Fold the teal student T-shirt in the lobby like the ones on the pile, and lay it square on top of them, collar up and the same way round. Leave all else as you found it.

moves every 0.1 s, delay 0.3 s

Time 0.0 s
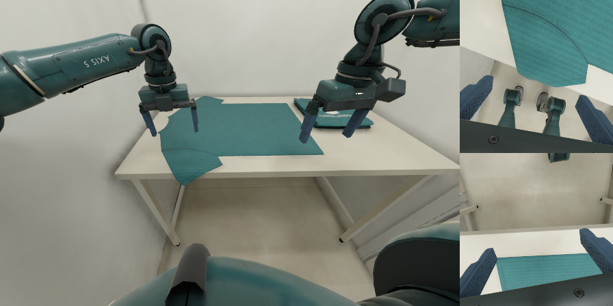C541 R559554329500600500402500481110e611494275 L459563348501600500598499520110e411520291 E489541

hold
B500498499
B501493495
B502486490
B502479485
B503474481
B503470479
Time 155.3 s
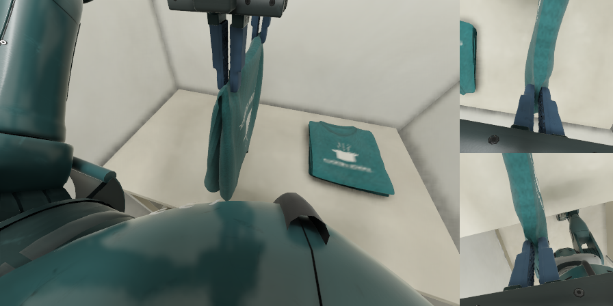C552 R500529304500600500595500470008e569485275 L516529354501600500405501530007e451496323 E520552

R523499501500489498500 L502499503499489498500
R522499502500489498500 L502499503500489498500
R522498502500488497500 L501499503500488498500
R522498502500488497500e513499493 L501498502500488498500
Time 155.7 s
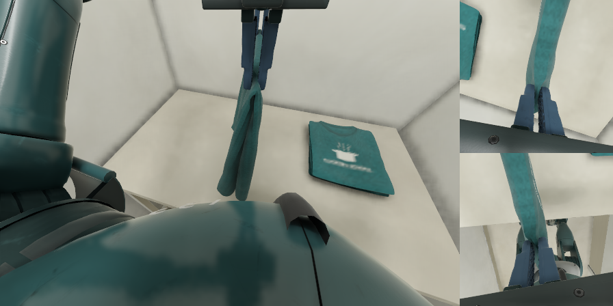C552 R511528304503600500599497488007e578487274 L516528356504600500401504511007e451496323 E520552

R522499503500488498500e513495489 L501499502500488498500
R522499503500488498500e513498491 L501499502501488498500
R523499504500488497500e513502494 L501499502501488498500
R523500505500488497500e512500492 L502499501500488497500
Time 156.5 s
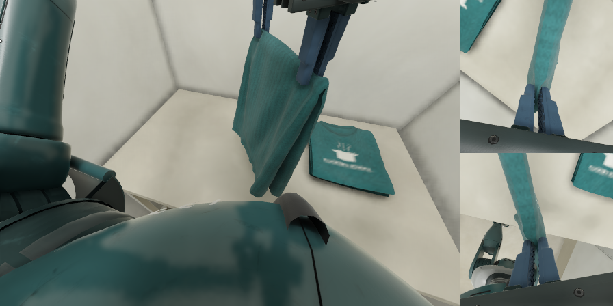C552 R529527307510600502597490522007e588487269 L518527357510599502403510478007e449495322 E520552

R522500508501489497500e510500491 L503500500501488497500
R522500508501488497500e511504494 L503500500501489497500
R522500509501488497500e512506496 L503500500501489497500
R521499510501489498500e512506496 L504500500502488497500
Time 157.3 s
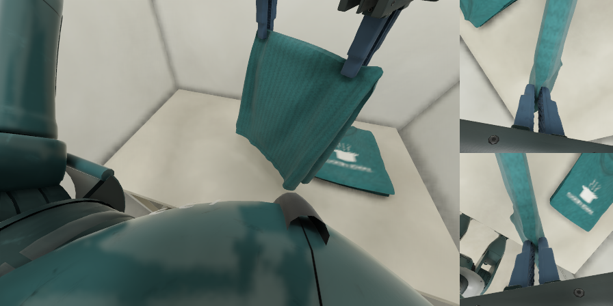C552 R550527314515598510582482555007e599489262 L520527357516598511419519445007e446493321 E520552

R520499512503488498500 L505500498502488498500
R520499512503489498500 L506499497502488498500
R520500512502489498500 L506499497503489498500
R519500513502488497500 L506500497503489498500
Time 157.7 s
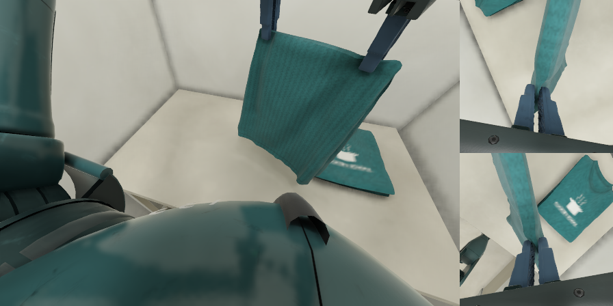C552 R559527319517597516570477568007e604492260 L523527357517597516430523432007e446491320 E520552

R518499513503488497500 L506500497503488498500
R518499513503489498500 L507500496503488497500
R518500513503489499500 L507500496503489498500
R518500514503488498500 L507500496503489498500
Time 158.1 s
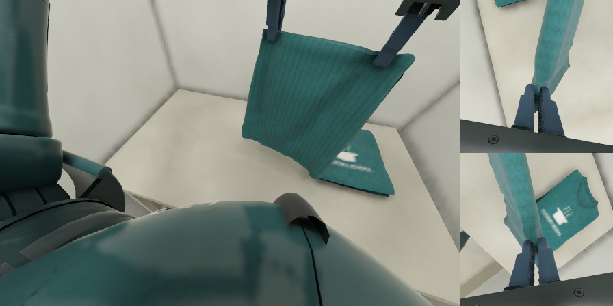C552 R566527324517596521558473577007e606494259 L525527356516596522442527423007e447490319 E520552

R518500515504488498500 L508500496503489498500
R517500514504489499500 L508499496503489498500e510491492
R516499514504489499500 L509499496503488499500
R516499514504489498500 L510499495504488499500
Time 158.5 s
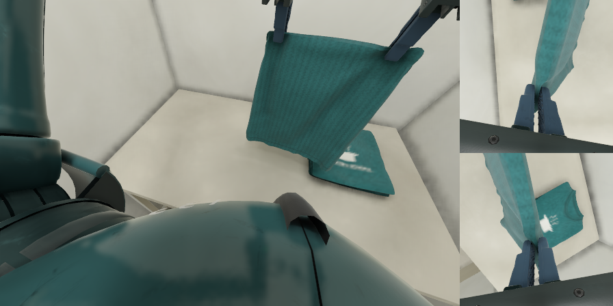C552 R575527331515595529541468585007e611499258 L528527354515594530459533415007e449487317 E520552

R515499515504488499500e505504497 L510500496504489499500
R515500515503489499500 L509500496503489499500
R513500513503490499500 L508499496503490499500
R510500510503492499500 L507500497503492499500
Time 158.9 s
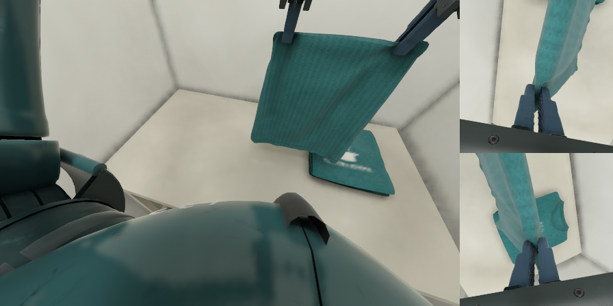C552 R582527337511593536526462589007e614501256 L533527352511592537475538411007e455483313 E520552

R506499507502495500500 L505500498502495499500
R503499503501498500500
hold
hold
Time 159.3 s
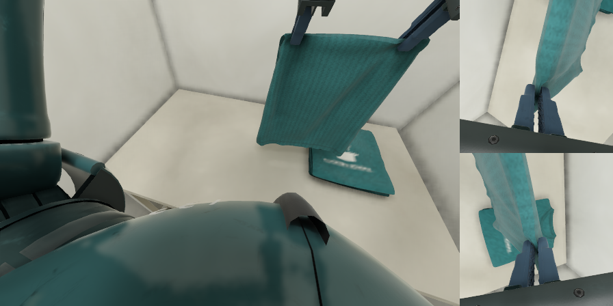C552 R588527343506591541514458590007e615503256 L536527350506591542487542410007e459482311 E520552

hold
hold
hold
hold
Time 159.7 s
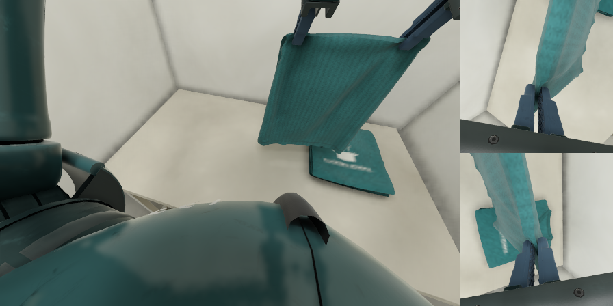C552 R588527343506591542513458590007e615504256 L536527350507590542488543410007e459482311 E520552

hold
hold
hold
hold
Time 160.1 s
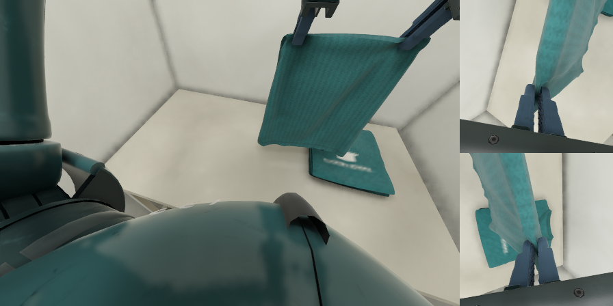C552 R588527343506591542513458590007e615504256 L536527350507590542488543410007e459482311 E520552

hold
hold
hold
hold
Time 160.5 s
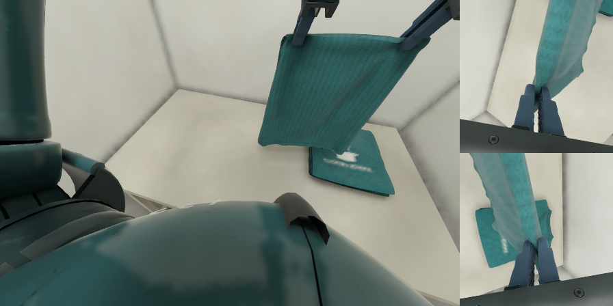C552 R588527343506591542513458590007e615504256 L536527350507590542488543410007e459482311 E520552

hold
hold
hold
hold
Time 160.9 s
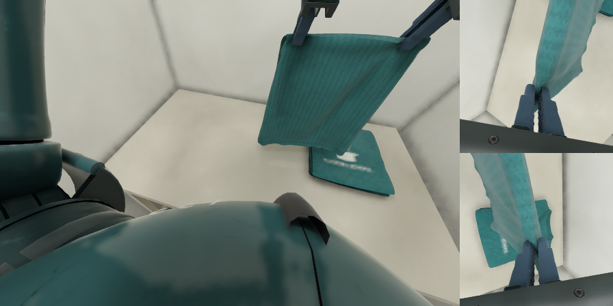C552 R588527343506591542513458590007e615504256 L536527350507590542488543410007e459482311 E520552

hold
hold
hold
hold
hold
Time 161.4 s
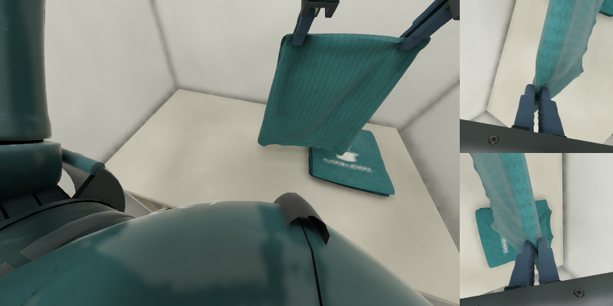C552 R588527343506591542513458590007e615504256 L536527350507590542488543410007e459482311 E520552

hold
R499500500500499500500e498491495
Re495482491
Re493478489
Re492478490
R500500500e490478490
Re489479491
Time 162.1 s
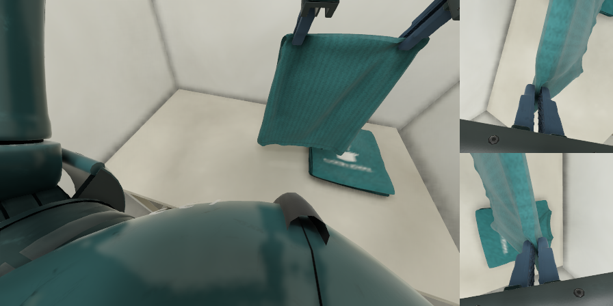C552 R588527343506591542512458590007e613497253 L536527350507590542488543410007e459482311 E520552

Re487479492
R499500500e486479492
Re485480493
Re483480494
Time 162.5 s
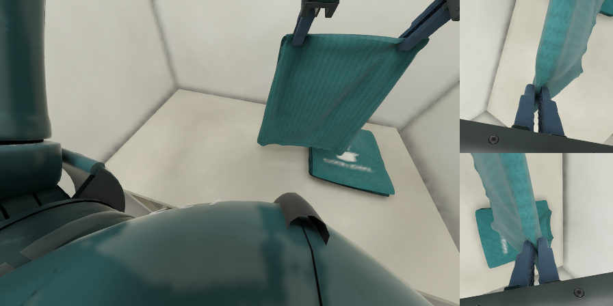C552 R588527343506591542512458590007e608488249 L536527350507590542488543410007e459482311 E520552

Re483482494
hold
hold
hold
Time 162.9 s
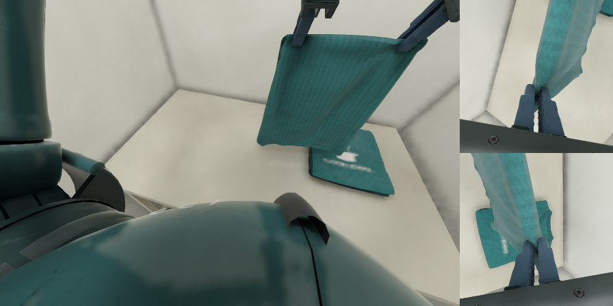C552 R588527343506591542512458590007e603482247 L536527350507590542488543410007e459482311 E520552

hold
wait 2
B501498497
B506493488
B513485474
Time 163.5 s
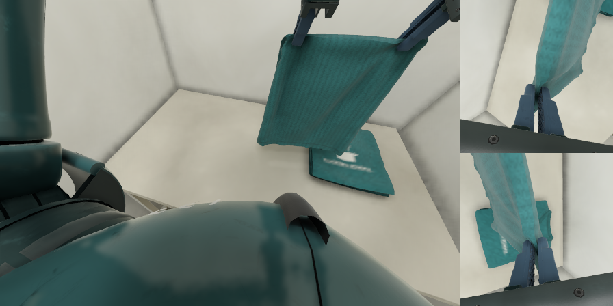C552 R588527343506591542512458590007e601479246 L536527350507590542488543410007e459482311 E520552

R503501500 B519476462
R504502500 L504501500 B523471455
B523471454
B520476460
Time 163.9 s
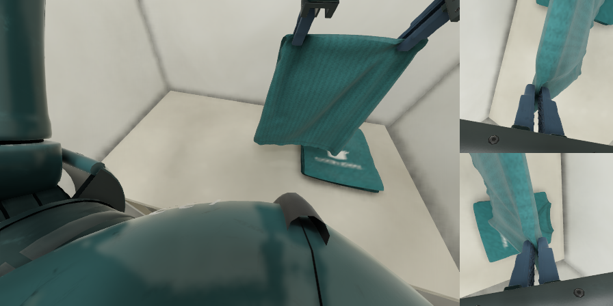C552 R588527343506591542512458590007e601479246 L536527350507590542488543410007e460482311 E520552

B515482471
B507491485
hold
hold
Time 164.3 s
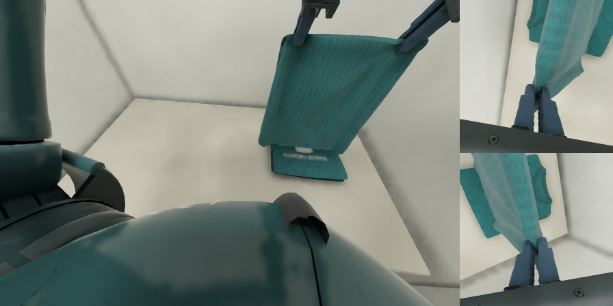C552 R588527343506591542512458590007e599479247 L536527350506591542488542410007e457482310 E520552

hold
hold
hold
hold
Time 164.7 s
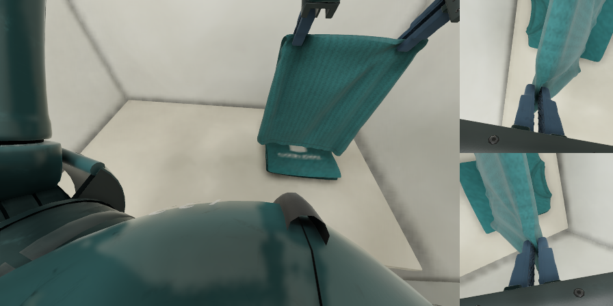C552 R588527343506591542512458590007e601479246 L536527350507590542488543410007e460482311 E520552

hold
hold
hold
hold
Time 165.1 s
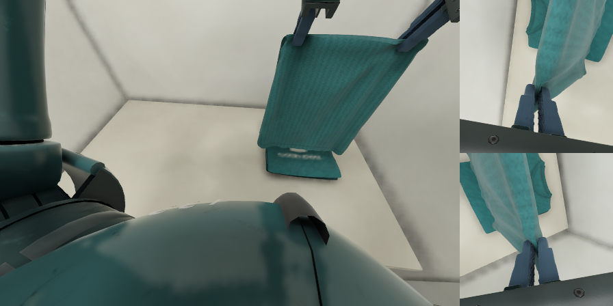C552 R588527343506591542512458590007e601479246 L536527350507590542488543410007e459482311 E520552

hold
hold
E490497
E464489
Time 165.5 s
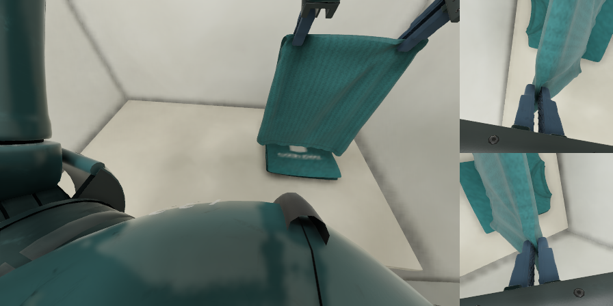C552 R588527343506591542512458590007e601479246 L536527350507590542488543410007e459482311 E520552

E431479
E405470
E397468
E410472
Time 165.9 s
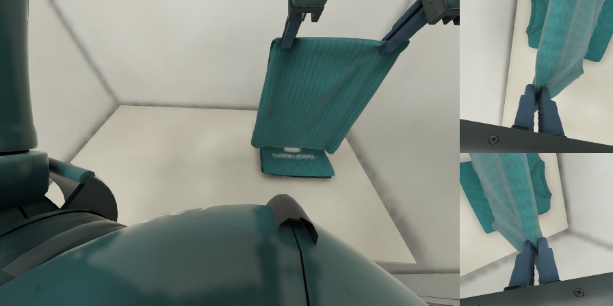C551 R579527349503591542505458590007e599480254 L527528352503590542495543410007e453482307 E515551

E441481
hold
hold
hold
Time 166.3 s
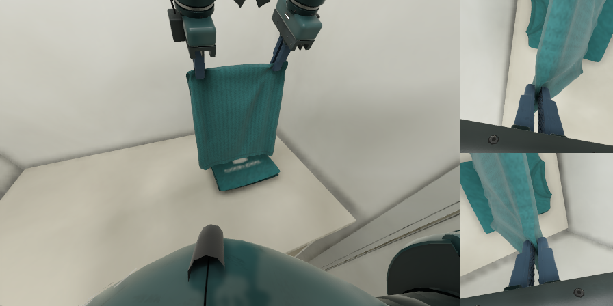C543 R521530370484591539466458584007e581482292 L473530351485590540534543416007e426485278 E490543

hold
hold
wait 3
R500500504501500500500 L500500504501500501500
R499500508502500501500e502506506 L499500508502500501500
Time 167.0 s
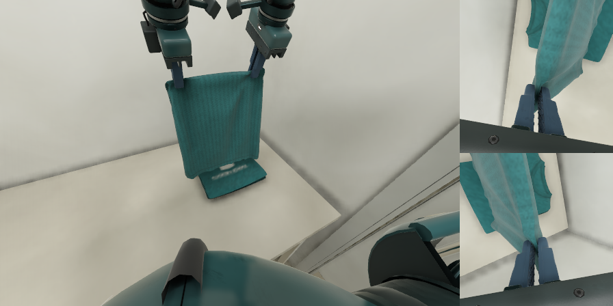C542 R516530370483591539463458582007e578483295 L468531349483590539537543417007e424485275 E488542

R498500514504500502500e504511510 L498500514504499502500
R498500520506499503500e504513512 L498500519506499503500
R497500523507499503500e503514513 L498500522506499503500
R497500524507499503500e502515513 L497500524507499503500
R496500524507500504500e501514512 L496500524507499503500
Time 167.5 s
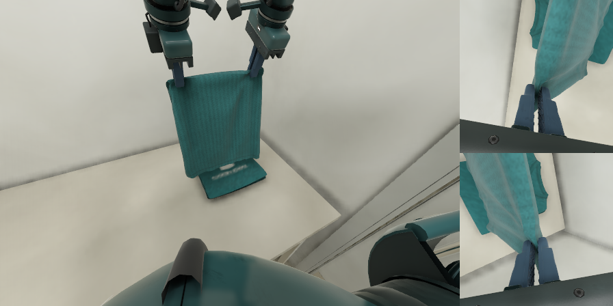C542 R515530375481589542463454581007e579487299 L468531354481588543537547420007e426486277 E488542

R496500524507500504500e499511510 L497500523507500504500
R496500524507499503500 L496500523508500504500
R494501524508499503500 L495500522508500503500
R493501523508499504500 L494500522508499503500
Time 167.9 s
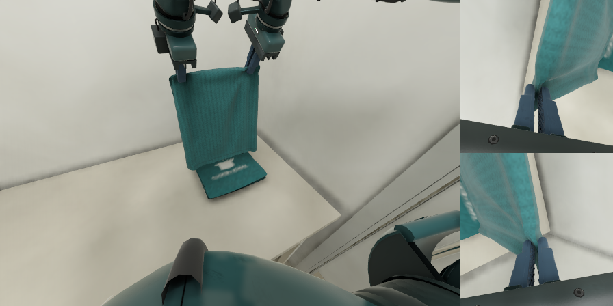C542 R514531385476583551465444575007e579492304 L466531364476583550535556425007e430488280 E488542

R494501523508499504500 L494501522508499503500
R494500522507500504500 L495501521507500504500
R493500521507500503500 L494500520507500504500
R493501521508499503500 L494501519507499503500
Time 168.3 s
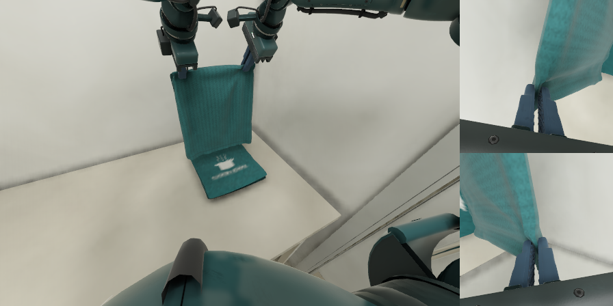C542 R512531394472577558467436569007e577495307 L465531373472576558533565431007e433490282 E488542

R493501521508499504500 L493501520508499503500
R494502521508500504500 L494501520508500504500
R493502521508500504500 L494502519507500504500
R492502520507500504500 L493501519507500503500
